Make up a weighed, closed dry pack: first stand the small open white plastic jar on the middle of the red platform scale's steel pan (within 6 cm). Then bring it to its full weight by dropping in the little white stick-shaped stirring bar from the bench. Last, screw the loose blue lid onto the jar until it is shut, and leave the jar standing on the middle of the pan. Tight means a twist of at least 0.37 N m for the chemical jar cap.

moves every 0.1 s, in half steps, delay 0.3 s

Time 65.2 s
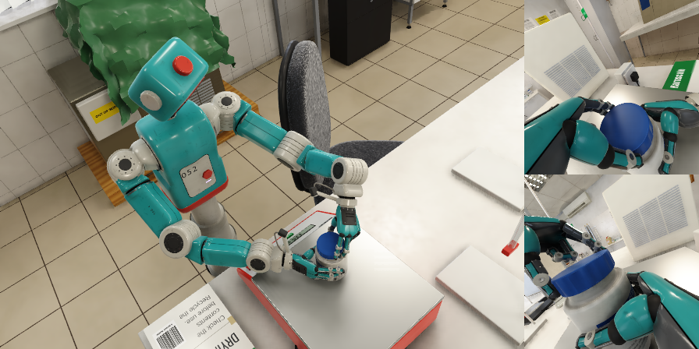C546 R506707374590514542542500409063t510492581i515577579m502567582r491567580l482568568e416699392 L507694375462591485481508598055t510503582i516435584m504440584r494472537l485473533e490681438

hold
L495498504500500500500
hold
Lt499483500i499504501m500508499
hold
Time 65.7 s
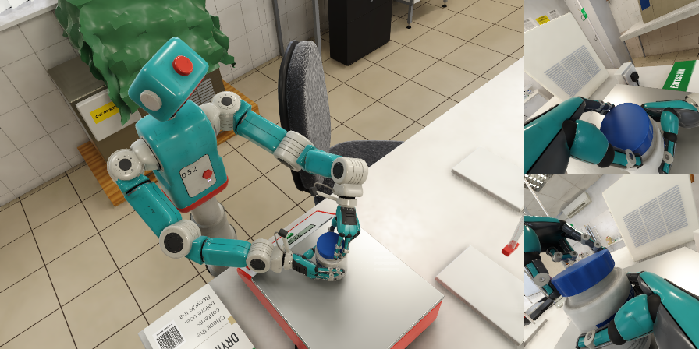C546 R506707374590514542542500409063t510492581i515577579m502567582r491567580l482568568e416699392 L507694375462591485481508598055t509502582i516435584m504440584r494472537l485473533e490681438

hold
L495498504
hold
hold
Lt499484501i500503501
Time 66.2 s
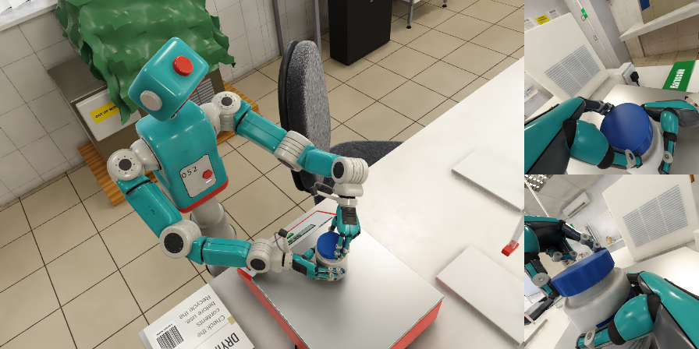C546 R506707374590514542542500409063t510492581i515577579m502567582r491566580l482568568e416699392 L507694375462591485481508598054t509502582i515435584m504440584r494472537l485473533e490681438

Lt500492501i500502501m500504500
Lt500501500i500499500m500499500
Lt500502500m500497500
Lt500503500m500495500
Lt500502500
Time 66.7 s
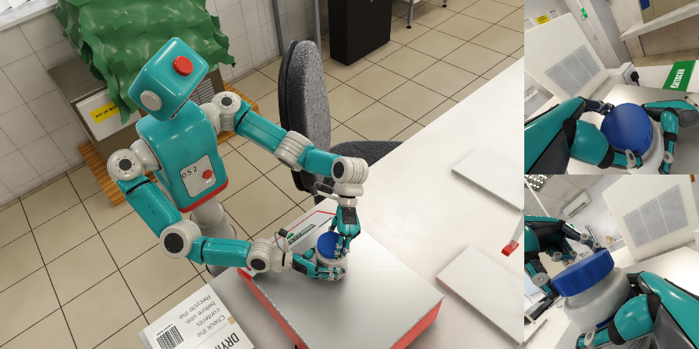C546 R506707374590514542542500409063t511492581i515577579m502567582r491566580l482568568e416699392 L507694375462591485481508598056t510503582i515435584m503440584r494472537l485473533e490681438

Li500501500
hold
hold
hold
hold
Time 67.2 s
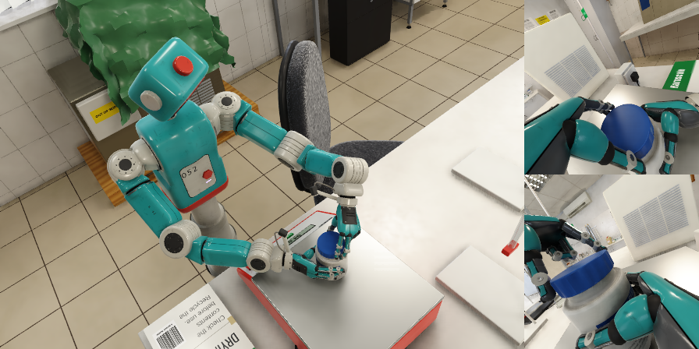C546 R506707375590514542543500409063t510491581i515577579m502567582r492566580l482568568e416699392 L507694375462591485481508598062t509508581i515436584m504435584r494472537l485473533e490681438

L493498503
L493496503
L493496503503478499500
L492496505507446500500t500499500
L491498506509426501500
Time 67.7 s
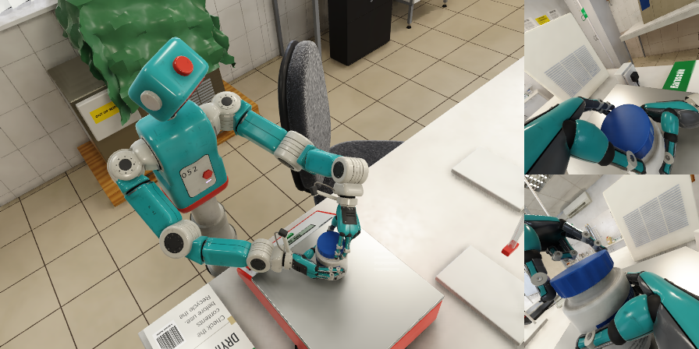C546 R506707375590514542543500409063t510491581i515577579m502567582r492566581l482568568e416699392 L507693375462591485481508598062t509507581i515436583m504435584r494472537l485473533e490681438

L492498505507420500500
L492498502507418500500
L492498502509418501500
L492498502509418501500
L492498502509420501500t502498501
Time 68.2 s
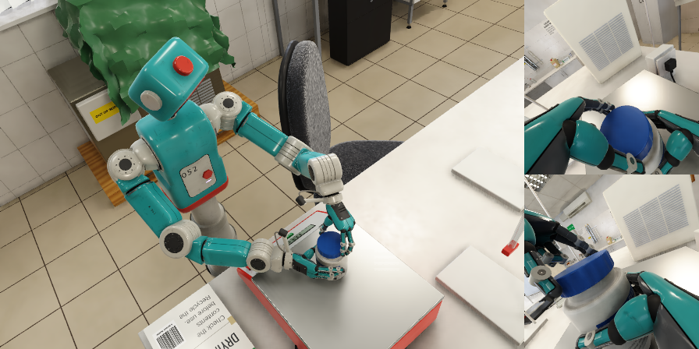C546 R506707375590514542543500410063t510491581i515577579m502567582r492566581l482568568e416699392 L507693374476593472426502568062t508508581i515436583m504435584r494472537l485473533e489689441

L492498502509420501500e482470465
L493498503508418498500e484456461
L495500504508418498500
L493504503509420501500t499500500
L493504503507440500500
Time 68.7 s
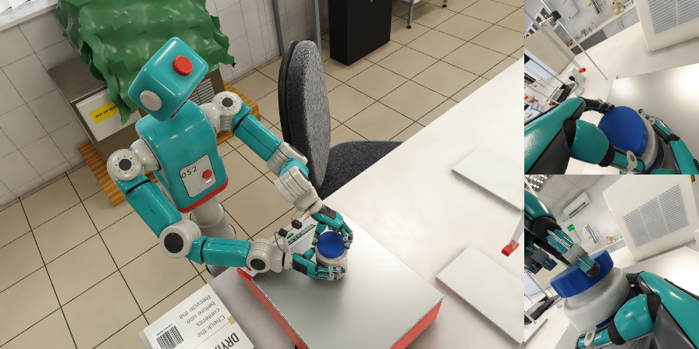C546 R506707375590514542543500410063t510491581i515577579m502567582r492566581l482568568e416699392 L506693373499595470400498499061t510507582i515436583m504435584r494472537l485473533e484684433

hold
L497500505500494500500
Lt501500500
hold
Rt500505501
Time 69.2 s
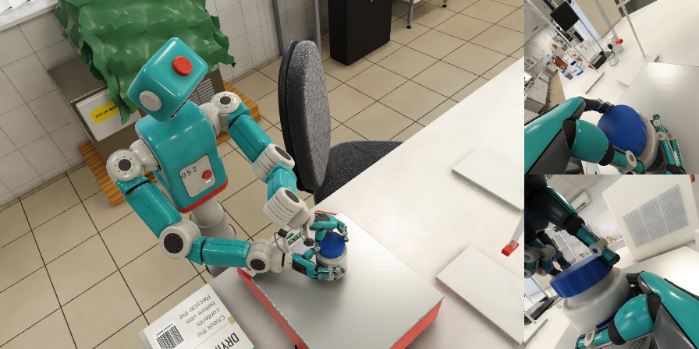C546 R506707375590514542543500410063t510491581i515577579m503566582r492566581l482568568e416699392 L507694373510597477410499457062t509507581i515435583m504435584r494472537l485473533e477678425

hold
hold
hold
hold
hold
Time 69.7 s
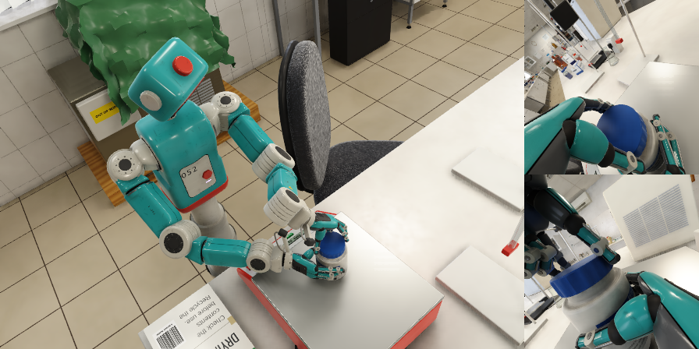C546 R506707375590514542543500410063t511492581i515577579m503566582r492566581l482568568e416699392 L507694373510597477410499457062t510507581i515435583m504435584r494472537l485473533e477678425

hold
Li499502500
Li499503500
Li499503500
Li500504501
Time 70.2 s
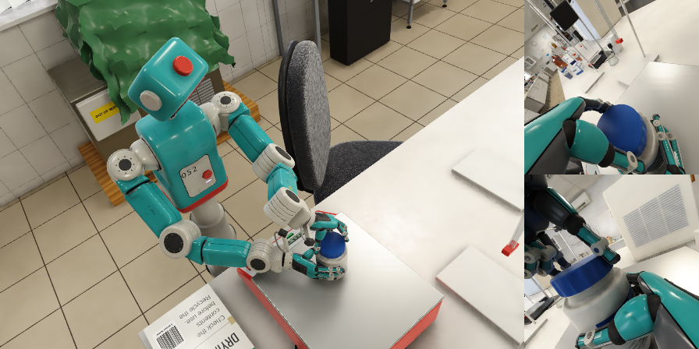C546 R506707375590514542543500410063t511492581i515577579m503567582r492566581l482568568e416699392 L507694373510597477409499457062t510507581i515436583m504435584r494472537l485473533e477678425

Li500505501
Li500506501
Li499506501
Lt500498501i499506501
Li499507501
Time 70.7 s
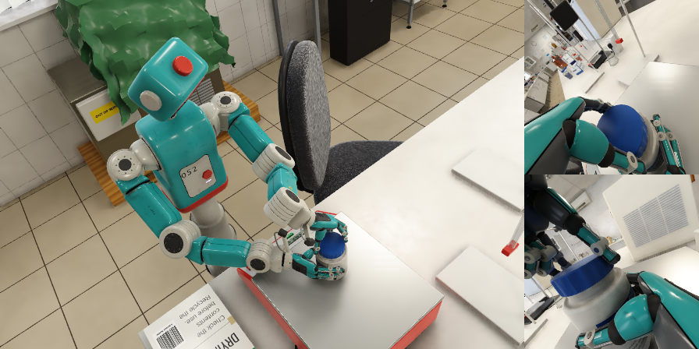C546 R506707374590514542543500410063t511492581i515577579m503567582r492566581l482568568e416699392 L507694373510597477409499457061t510508581i515439584m504435584r494472537l485473533e477678425

hold
Lt500497501
Lt499496501
hold
hold
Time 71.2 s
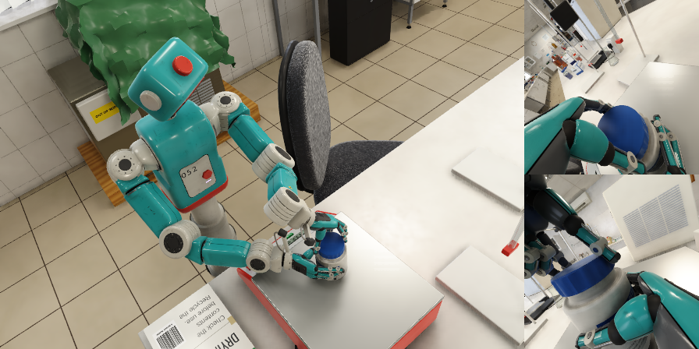C546 R506707374590514542543500409063t511492581i515577579m503567582r492566581l482568568e416699392 L507694373510597477409499457062t510509581i515440584m504435584r494472537l485473533e477678425

Lt500496501
Lt500496501
Lt500495501
hold
hold
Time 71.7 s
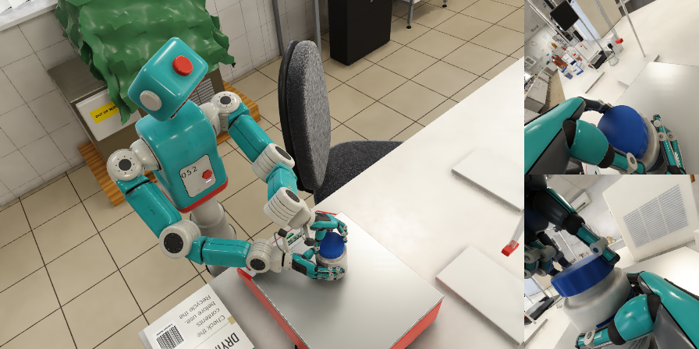C546 R506707374590514542543500409063t511492581i515577579m503567582r492566581l482568568e416699392 L507694373510597477410499457061t509508581i515440584m504435584r494472537l485473533e477678425

hold
Lt501495502
hold
Lt501494502
Lt500493502
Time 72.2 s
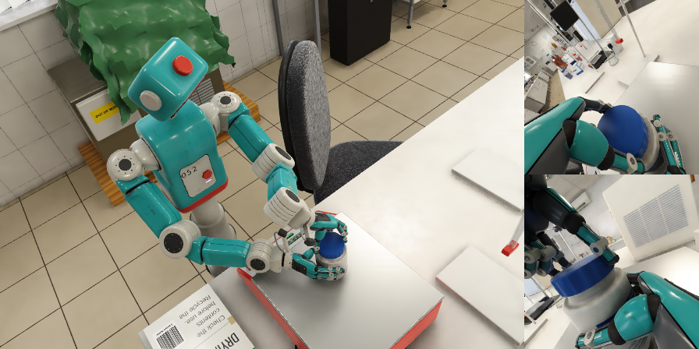C546 R506707374590514542543500409063t511492581i515577579m503567582r492566581l482568568e416699392 L507694373510597477410499457060t509507581i515439584m504435584r494472537l485473533e477678425

hold
Lt500492502
hold
hold
hold
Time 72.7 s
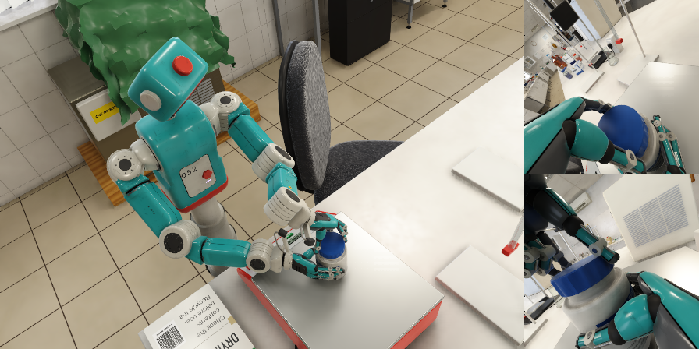C546 R506707375590514542543500410063t511492581i515577579m503567582r492566581l482568568e416699392 L507694373510597476409499458060t509507581i515439584m504435584r494472537l485473533e477677425

L495500504t501495501i500500501m501502499r500502507l501502506
L493500503t501498501i500496499
Lt500499500i500496499m500503499
Lt500499501m500499500
Lt500492502i500503501m500503500
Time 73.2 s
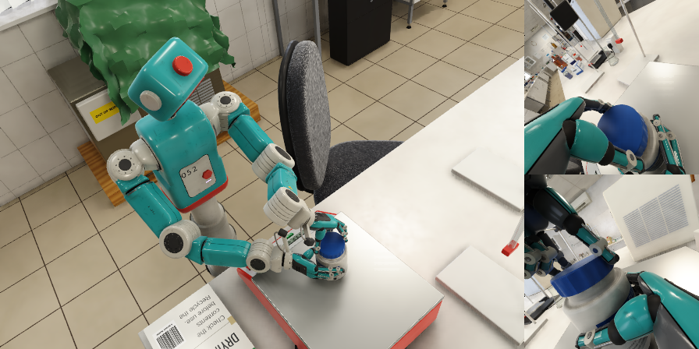C546 R506707375590514542543500410063t511492581i515577579m503567582r492566581l482568568e416699392 L506694373510597477409499457060t510505582i515435583m504436583r494474542l486475538e477678425

L497500505500504500500t500485502i500507501m500506500r500500498l500500499
L497500505500522500500t500481502i500510502m500509500l500500498
L500500504500540500500i499510502m500510500
L500500504500548500500t499485501r500500498l501500498
L500500504500552500500t499486501i499511502
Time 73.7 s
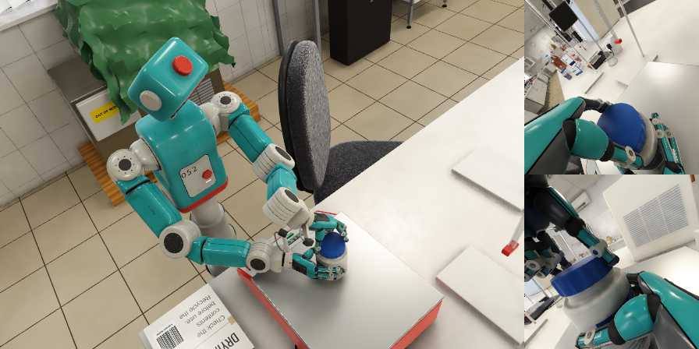C546 R506707375590514542543500410063t511492581i515577579m502567582r492566581l482568568e416699392 L506694373508597476407499464057t510502583i516435583m504436583r494474542l486475538e478679426

L498500503498552499500r500500498l500500498
L498500503500552500500
L499500502500552500500
L499500502500552500500t498485501r500500498l500499499e523502524
L499500502500552500500
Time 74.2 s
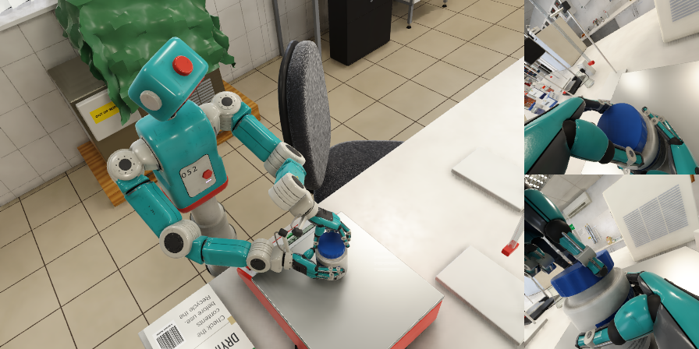C546 R506707375590514542542500409063t511492581i515577579m502567582r492566581l482568568e416699392 L506694374497597475400499510057t511502583i516434583m504437583r494474540l486475536e484685434

L501500503500550500500
L499500502499550502500
L499500502499552502500
L497500501500552500500
L497500501500550500500
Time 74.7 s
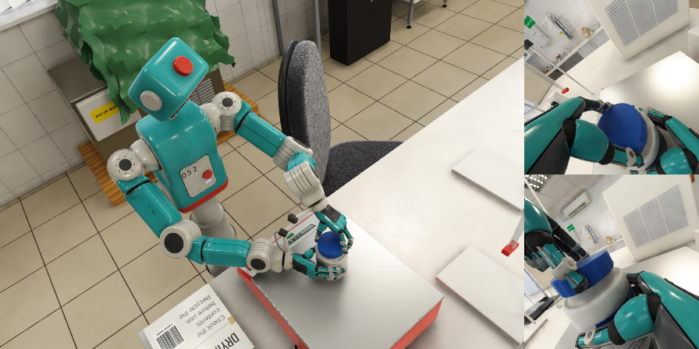C546 R506707375590514542542500409063t511492581i515577579m502567582r492566581l482568568e416699392 L506694374485597479416499555057t510503583i515435583m504437583r494474538l486474535e489686440

L497500501500550500500
L497500501500552500500t497485501m501508499r500499499l500499499
L496500502500552500500
L496500502500552500500
L496500502501552498500
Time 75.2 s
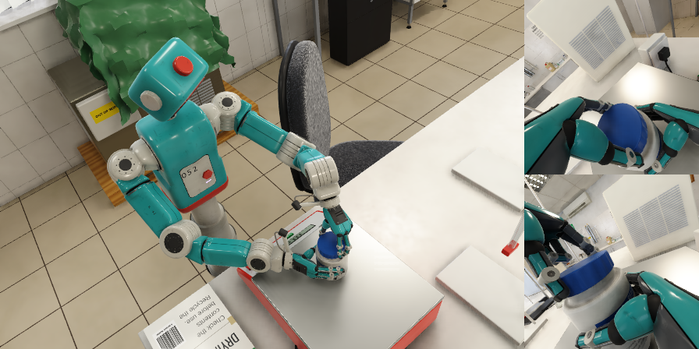C546 R506707375590514542542500409063t511492581i515577579m502567582r492566581l482568568e416699392 L506694375477597488451499587057t510503582i515435584m504437583r494474538l486473534e491683441

L494500501499548497500
L494500501498530499500
hold
hold
hold
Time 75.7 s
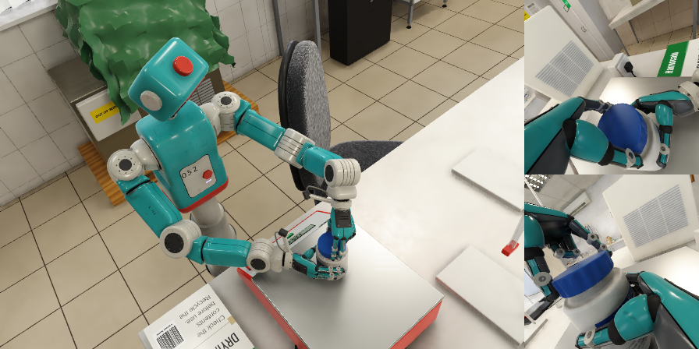C546 R506707375590514542542500409063t511492581i515577579m502567582r492566581l482568568e416699392 L506694375474597498490500600057t509503582i516435584m504437583r494473537l486473534e490677437

hold
hold
hold
Lt499485501i499509501m500507500r499499500
Lt500493501i500504501m500503500
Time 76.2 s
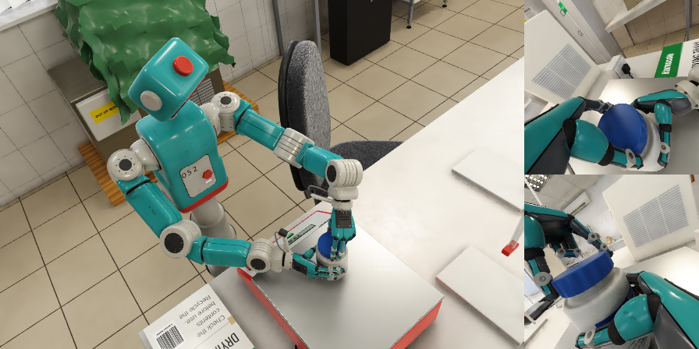C546 R506707375590514542542500409063t511492581i515577579m502567582r492566581l482568568e416699392 L506694375474597498491500600057t509503582i516435584m504437583r494473537l486473534e490677437

Lt500501500i500499500m500499500r500501500
Lt500502500i500498500m500498500r501501500
Lt499502500m500497500
hold
Lm500498500
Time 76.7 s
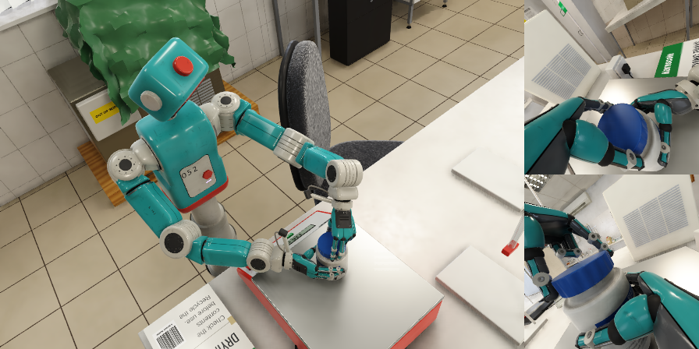C546 R506707375590514542542500409063t511492581i515577579m502567582r492566581l482568568e416699392 L506695375474597498491500600061t510506582i516434583m504436583r494473537l486473534e490677437

hold
hold
hold
hold
hold
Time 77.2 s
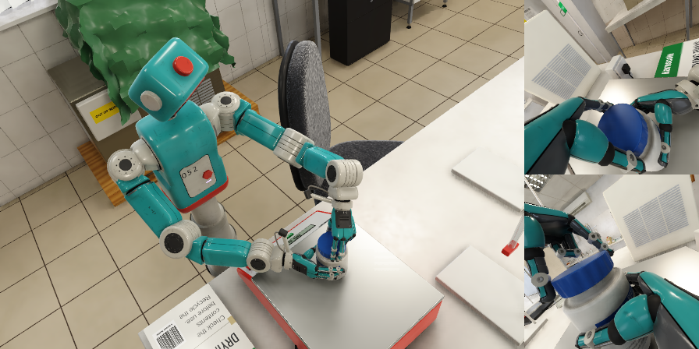C546 R506707375590514542542500409063t511492581i515577579m502567582r492566581l482568568e416699392 L506695375474597498491500600063t510507582i516433583m504433583r494473537l486473534e490677437

Li500501500
hold
hold
hold
hold
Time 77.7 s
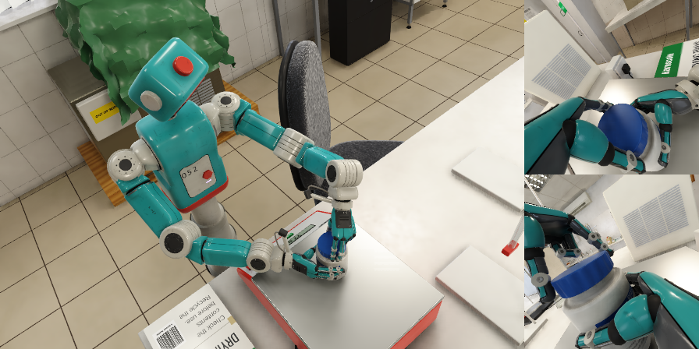C546 R506707375590514542542500409063t511492581i515577579m502567582r492566581l482568568e416699392 L506694375474597498491500600063t510507582i516434583m504433583r494473537l486473534e490677437

hold
hold
hold
hold
Li499500500
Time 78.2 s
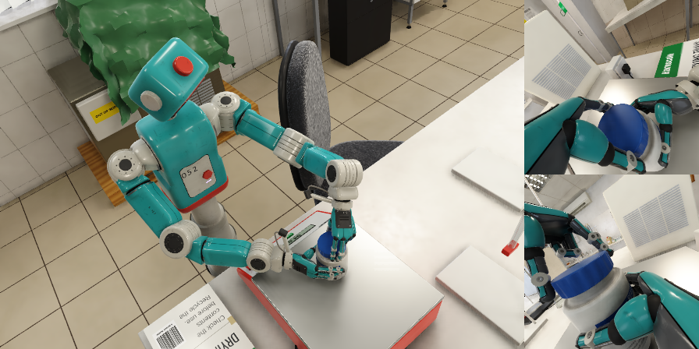C546 R506707375590514542542500409063t511492581i515577579m503567582r492566581l482568568e416699392 L506694375474597498491500600063t509507581i516434583m504433583r494473537l486473534e490677437

hold
hold
hold
hold
hold
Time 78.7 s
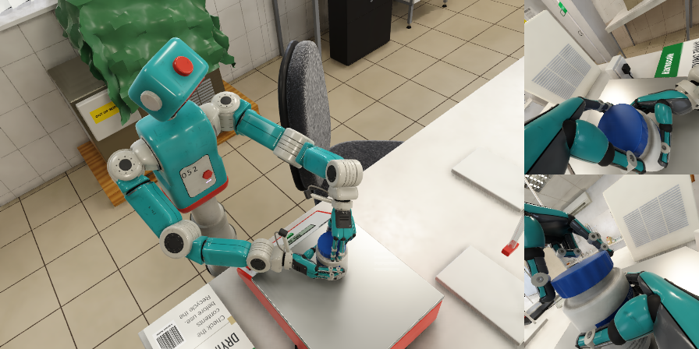C546 R506707375590514542542500409063t511492581i515577579m503567582r492566581l482568568e416699392 L506695375474597498491500600063t509507581i515434583m504433583r494473537l486473534e490677437

Lt500499500i500501500
hold
hold
hold
Lt500498500
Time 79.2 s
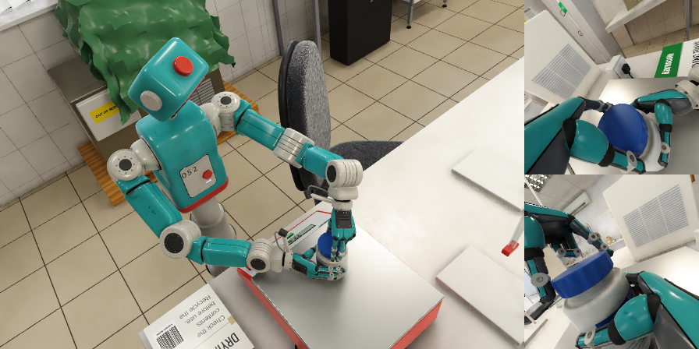C546 R506707375590514542543500409063t511492581i515577579m503567582r492566581l482568568e416699392 L506694375474597498491500600063t510506581i515434583m504433583r494473537l486473534e490677437

hold
Lt500497500i501500500
hold
hold
hold
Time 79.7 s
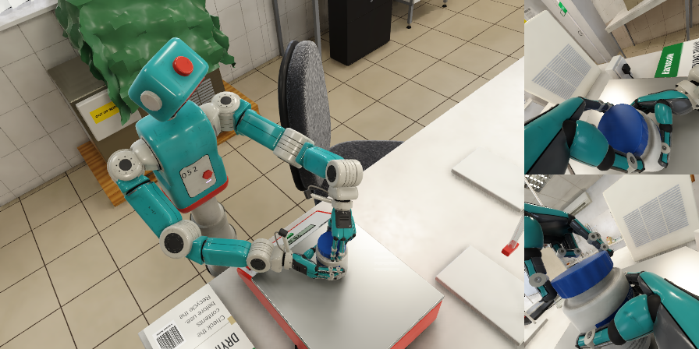C546 R506707375590514542542500409063t511492581i515577579m503567582r492566581l482568568e416699392 L506694375474597498491500600061t510505581i516434583m504433583r494473537l486473534e490677437

hold
Li499501500
hold
hold
hold
